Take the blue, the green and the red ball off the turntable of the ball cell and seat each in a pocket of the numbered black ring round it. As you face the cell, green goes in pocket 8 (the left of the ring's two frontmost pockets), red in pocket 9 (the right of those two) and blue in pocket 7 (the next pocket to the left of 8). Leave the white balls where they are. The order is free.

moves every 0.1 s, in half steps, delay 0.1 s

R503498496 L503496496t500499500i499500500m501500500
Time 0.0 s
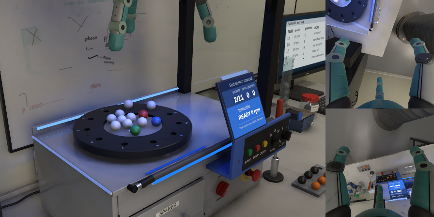C522 R619529382500600500400500502142t500418647i571541647m429541647e688485382 L498523378500600499600500498142t500582647i571459647m429459647e491466307

L503508494t500491500i492505500m508505500
L504526486t500488500i490506500m510506500
L505554475t500489500i490506500m510506500
L506576465t500492500i491505500m509505500
L506598460502498499500t500494500i490506500m510505500
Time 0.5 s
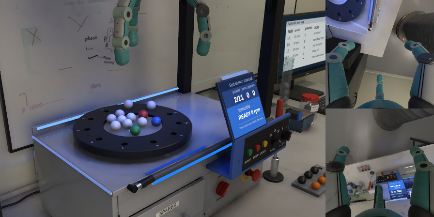C522 R619530382500600499400500502142t500418647i571541647m429541647e688485382 L498529375500600499600500498122t500569647i560466647m440466647e489469306

L507614458503496501500t500495500i490506500m510505500
L506622460504492500500t500495500i490505500m509506500
L507622467504488500500t500493500i490506500m509506500
L507622476506486499500t500492500i490506500m510506500
L508622485507484501500t500492500i490506500m510506500
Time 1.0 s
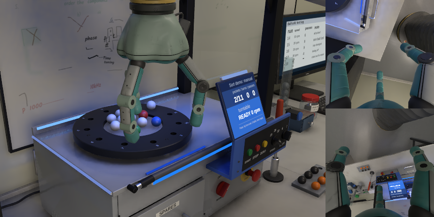C522 R619529381500600499400500502142t500418647i571541647m429541647e688485382 L499555368501600502600499504092t500559647i545474647m455474647e482487298

L506614506509484500500t500492500i490506500m510506500
L503602535509484500500t500492500i490506500m511506500
L497574570509484500500t500492500i489506500m511506500
R502498499 L490540596507484501500t500489500i489506500m511506500
L491512614509484500500t500488500i495503500m505503500e511674585
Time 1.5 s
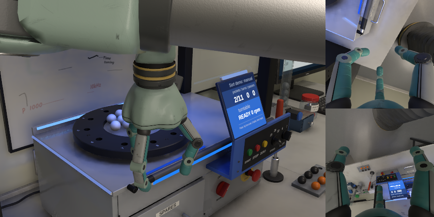C522 R619530381500600500400500502142t500418647i571541647m429541647e688485382 L499577375500600508599498515060t500546647i529483647m470483647e479502302

L497500622509484500500t500487500i495503500m505503500e529652605
L504496625509484500500t500487500
L508494625507484501500t500495498i492505497m508505497
L507494623507484501500t500486495i481511491m520511491
L508492625509484500500t500497500i501499500m499500500e551520616
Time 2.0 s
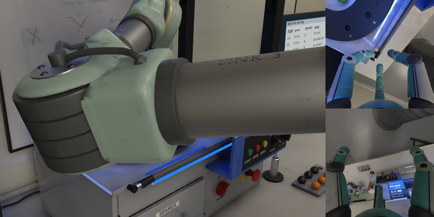C522 R619530382500600500400500502142t500418647i571541647m429541647e688485382 L498579402500599513596496528034t500529646i520489645m480489645e484531323

L507492623510484502500e550498610
L505494620510484502500i510494504m490494504e550484602
L502494614510486502500e554478600
L502492610507490501500e562472603
L502490601505492502500e565466597
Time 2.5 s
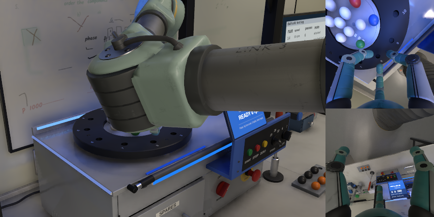C522 R619530382500600500400500502142t500418647i571541647m429541647e688485382 L499579432499598519592494539036t500526647i522487646m478487646e498531350

L503492587
L505492568
L505494552503500501500
L504494532
hold
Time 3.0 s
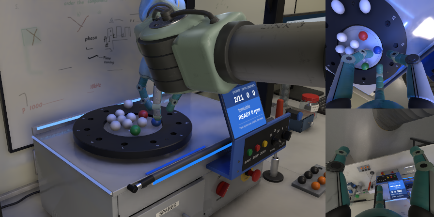C522 R619530382500600499400500502142t500418647i571541647m429541647e688485382 L500578447498598520591493540036t500526647i522487646m478487646e510526365

L502496504
hold
hold
hold
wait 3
L503494494
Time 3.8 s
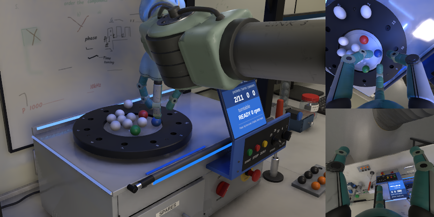C522 R619530382500600499400500502142t500418647i571541647m429541647e688485382 L500578448498598520591493540036t500526647i522487646m478487646e511525365

L505492493
hold
hold
hold
L497504495
L492514493497500499500
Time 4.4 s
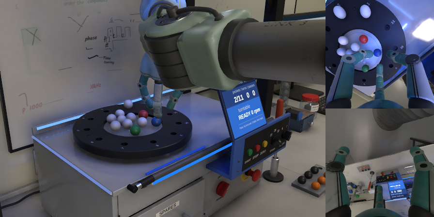C522 R619530382500600499400500502142t500418647i571541647m429541647e688485382 L500578448498598520591493540036t500526647i522487646m478487646e510525365

L493524495
L499528498
L503526501
L503520501
L504510498
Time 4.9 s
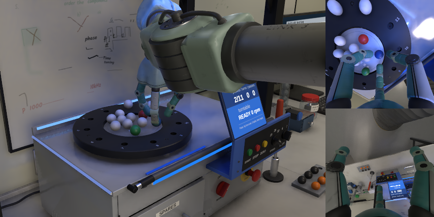C522 R619530382500600499400500502142t500418647i571541647m429541647e688485382 L498583448499598519591494540036t500526647i522487646m478487646e512527366

hold
L503498496
L503496496
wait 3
Lt500495500i496502500m504502500
L503498496
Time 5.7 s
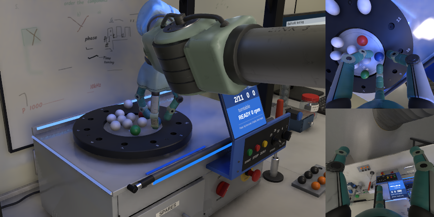C522 R619530382500600499400500502142t500418647i571541647m429541647e688485382 L498585448499598519591494540036t500526647i522487646m478487646e513528367

Lt500495500i496502500m504502500
Lt500495500i496502500m504502500
Lt500495500i496502500m504502500
L504494495t500495500i496503500m504503500
L504486495t500495500i496503500m504503500
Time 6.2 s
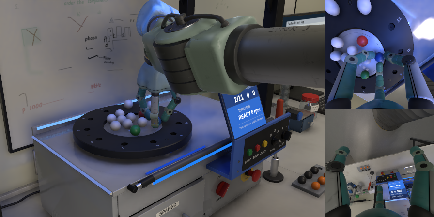C522 R619530382500600499400500502142t500418647i571541647m429541647e688485382 L498585448499598519591494540021t500518647i517490647m484490647e513528367

L503474494t500499500i499501500m501501500
L502460495t500495497i493504496m507504496
L502454495t500490494i487508492m513507492
L503464496t500488494i486508492m514508492
L503480496t500491496i489506494m510506495
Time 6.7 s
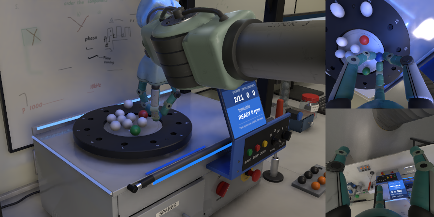C522 R619530382500600499400500502142t500418647i571541647m429541647e688485382 L498580448499598519591494540017t500516646i515491646m486491646e512525367

L503492496
hold
hold
L488496470496498500500
L471496441491496500500
